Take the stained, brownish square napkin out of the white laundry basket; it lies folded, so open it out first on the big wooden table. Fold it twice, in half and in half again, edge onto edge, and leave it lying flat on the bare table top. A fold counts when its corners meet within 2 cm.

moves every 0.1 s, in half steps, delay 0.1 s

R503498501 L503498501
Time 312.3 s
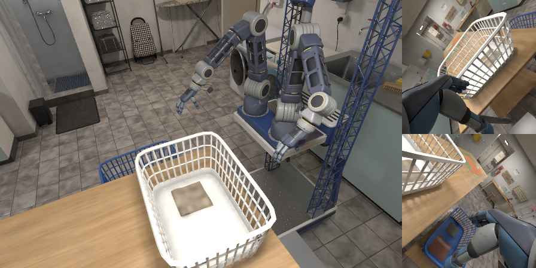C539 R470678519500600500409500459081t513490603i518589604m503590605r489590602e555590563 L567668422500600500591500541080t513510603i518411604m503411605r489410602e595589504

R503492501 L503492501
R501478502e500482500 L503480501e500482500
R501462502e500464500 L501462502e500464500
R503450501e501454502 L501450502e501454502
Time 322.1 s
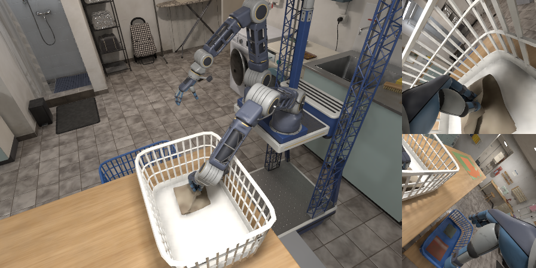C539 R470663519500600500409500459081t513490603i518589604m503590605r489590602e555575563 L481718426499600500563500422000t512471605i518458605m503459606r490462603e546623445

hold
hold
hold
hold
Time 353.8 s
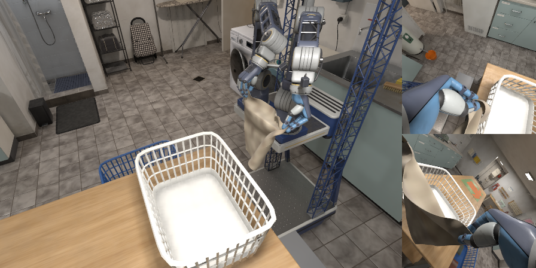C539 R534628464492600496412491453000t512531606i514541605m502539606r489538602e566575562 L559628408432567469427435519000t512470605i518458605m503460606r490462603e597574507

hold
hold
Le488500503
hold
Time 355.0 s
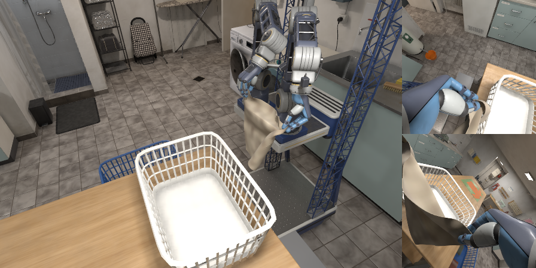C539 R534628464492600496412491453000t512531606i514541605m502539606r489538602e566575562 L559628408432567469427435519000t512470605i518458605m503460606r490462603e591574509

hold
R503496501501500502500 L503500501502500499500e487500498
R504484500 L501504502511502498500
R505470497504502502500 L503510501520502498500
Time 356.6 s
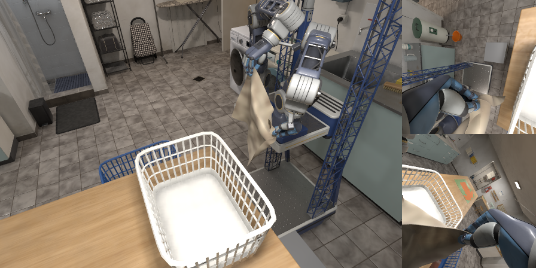C539 R536602458480598508413486454000t512531606i514541605m502539606r489538602e559577548 L554641418442574534419444483000t512470605i518458605m503460606r490462603e596582473

R506470491504500507500 L482516536532508495500
R503476493504500507500 L486512532526504496500
R502486499 L491506520515502498500
hold
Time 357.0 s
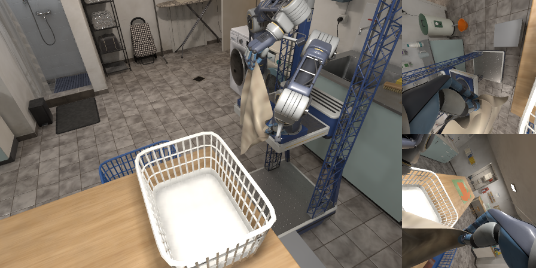C539 R536595456475596511413483453000t512531606i514541605m502539606r489538602e558579542 L550644425447566553416452475000t512470605i518458605m503460606r490462603e595586465

hold
hold
hold
hold
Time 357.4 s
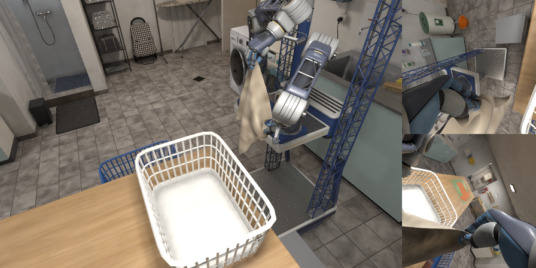C539 R536595456475596511413483453000t512531606i514541605m502539606r489538602e558579542 L550645426447565555416453474000t512470605i518458605m503460606r490462603e595586464

hold
hold
hold
hold
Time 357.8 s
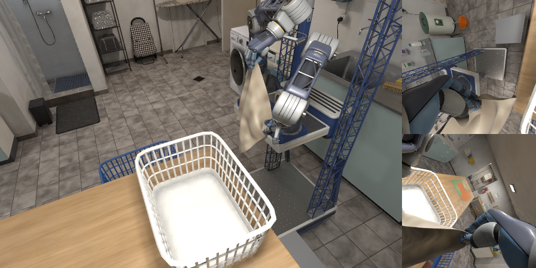C539 R536595456475596511413483453000t512531606i514541605m502539606r489538602e558579542 L550645426447565555416453474000t512470605i518458605m503460606r490462603e595586464

hold
hold
hold
hold
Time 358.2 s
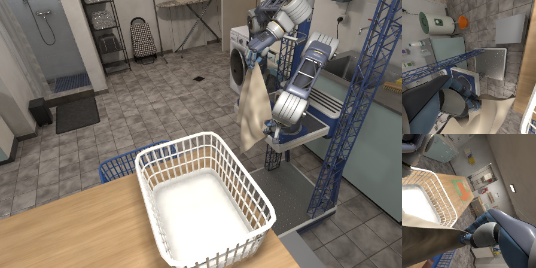C539 R536595456475596511413483453000t512531606i514541605m502539606r489538602e558579542 L550645426447565555416453474000t512470605i518458605m503460606r490462603e595586464

hold
hold
hold
hold
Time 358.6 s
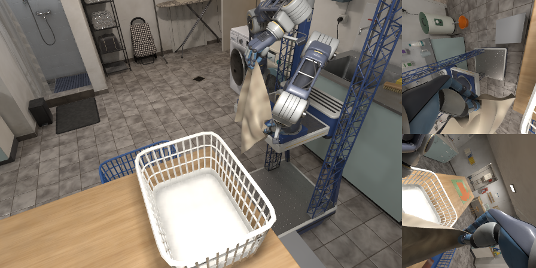C539 R536595456475596511413483453000t512531606i514541605m502539606r489538602e558579542 L550645426447565555416453474000t512470605i518458605m503460606r490462603e595586464

hold
hold
hold
hold
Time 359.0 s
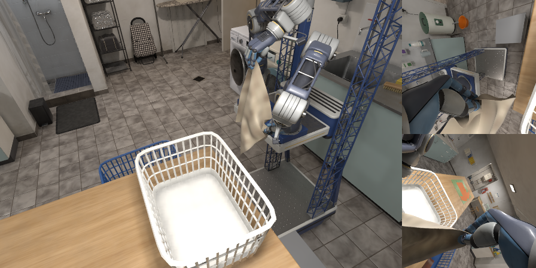C539 R536595456475596511413483453000t512531606i514541605m502539606r489538602e558579542 L550645426447565555416453474000t512470605i518458605m503460606r490462603e595586464

hold
hold
hold
hold
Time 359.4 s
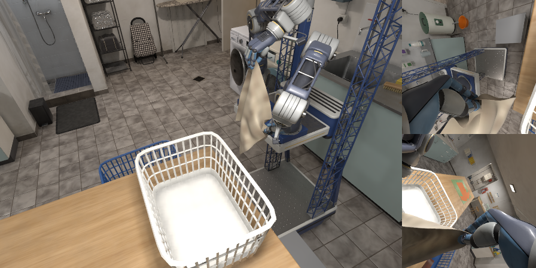C539 R536595456475596511413483453000t512531606i514541605m502539606r489538602e558579542 L550645426447565555416453474000t512470605i518458605m503460606r490462603e595586464

hold
hold
hold
hold
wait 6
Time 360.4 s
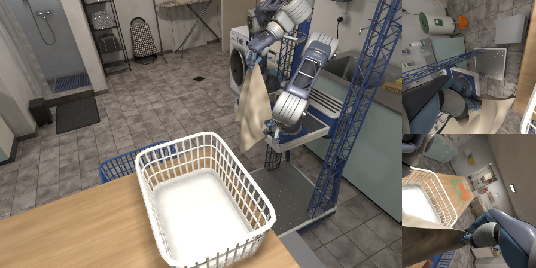C539 R536595456475596511413483453000t512531606i514541605m502539606r489538602e558579542 L550645426447565555416453474000t512470605i518458605m503460606r490462603e595586464

hold
hold
hold
hold
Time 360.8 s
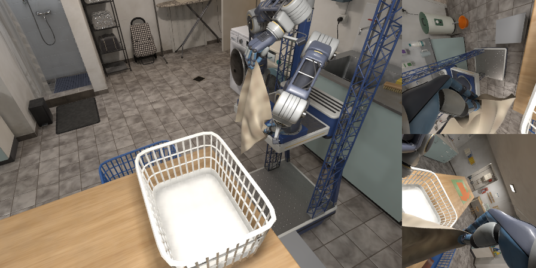C539 R536595456475596511413483453000t512531606i514541605m502539606r489538602e558579542 L550645426447565555416453474000t512470605i518458605m503460606r490462603e595586464

hold
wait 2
R501508509497500499500 L507498496491498501500
R498520515495500496500 L510498489483494499500
R495534522492500495500 L514498485475490497500
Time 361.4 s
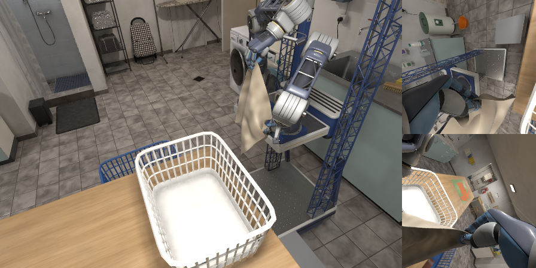C539 R536596456475596511413483453000t512531606i514541605m502539606r489538602e558579543 L550645425447566553416452475000t512470605i518458605m503460606r490462603e595586465

R491546524492500495500 L515502479468488498500
R493554523493498492500 L517502478466488497500
R494562520493498492500 L515504479466488497500
R496568516493498492500 L515506482466486497500
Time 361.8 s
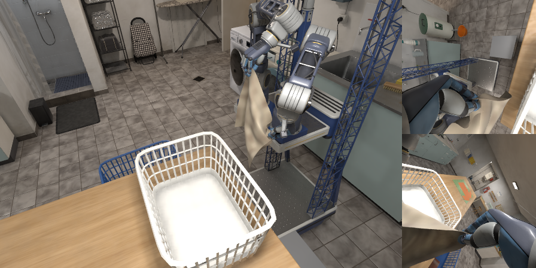C539 R535605460479598506413484454000t512531606i514541605m502539606r489538602e561576552 L553646420445576533417449478000t512470605i518458605m503460606r490462603e595582472

R498574515493500492500 L516506483466486497500
R498582513493500492500 L514506485466488497500
R499590510493498492500 L514508485466488497500
R501596509493498492500 L512510486467488496500
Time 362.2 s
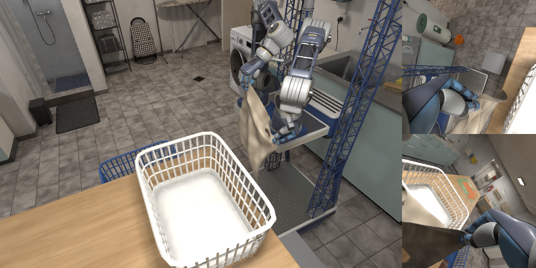C539 R534622463485599501412487454000t512531606i514541605m502539606r489538602e564575558 L555648415444583508418446484000t512470605i518458605m503460606r490462603e594578482

R501596509496500493500 L512512488470488497500
R501588506496500493500 L510512489473490498500
R502574503497498495500 L508510493478492499500
R502556503498498497500 L505506497486494499500
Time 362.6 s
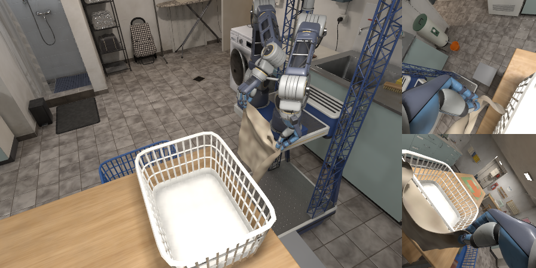C539 R533640464489599497412489454000t512531606i514541605m502539606r489538602e563575558 L557650412446583487418445488000t512470605i518458605m503460606r490462603e593576490

R502538503498500497500 L505504497490496499500
R501518502 L504500500493498500500
R501506502
hold
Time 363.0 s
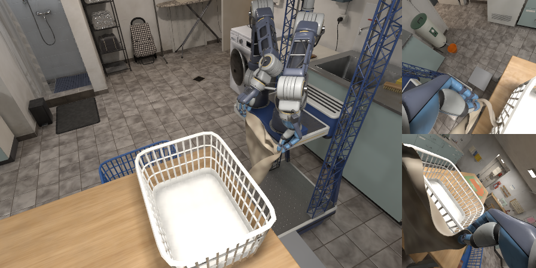C539 R533651464492600496412491453000t512531606i514541605m502539606r489538602e561575556 L558652410447582477418444491000t512470605i518458605m503460606r490462603e592576493

L501498502
hold
hold
hold
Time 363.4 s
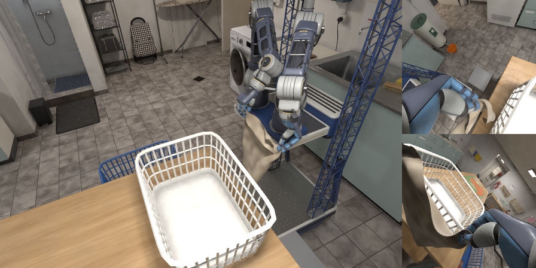C539 R533652464492600495412491453000t512531606i514541605m502539606r489538602e561576556 L558652410447581476418444491000t512470605i518458605m503460606r490462603e592576493

hold
hold
hold
hold
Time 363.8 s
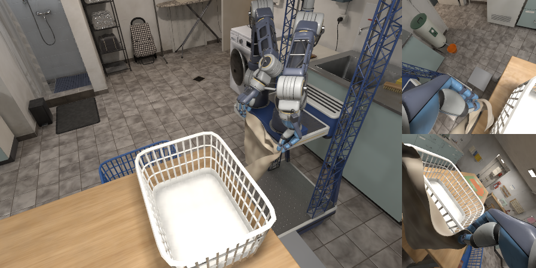C539 R533652464492600495412491453000t512531606i514541605m502539606r489538602e561576556 L558652410447581476418444491000t512470605i518458605m503460606r490462603e592576493

hold
hold
hold
hold
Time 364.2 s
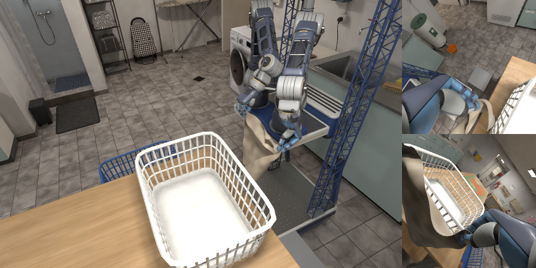C539 R533652464492600495412491453000t512531606i514541605m502539606r489538602e561576556 L558652410447581476418444491000t512470605i518458605m503460606r490462603e592576493

hold
hold
hold
hold
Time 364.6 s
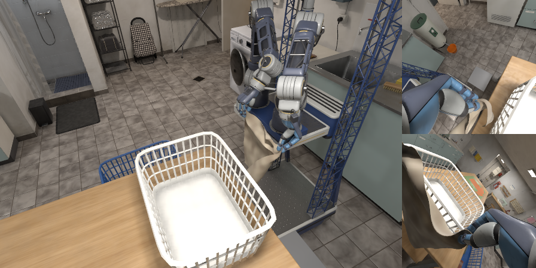C539 R533652464492600495412491453000t512531606i514541605m502539606r489538602e561576556 L558652410447581476418444491000t512470605i518458605m503460606r490462603e592576493

hold
hold
hold
hold
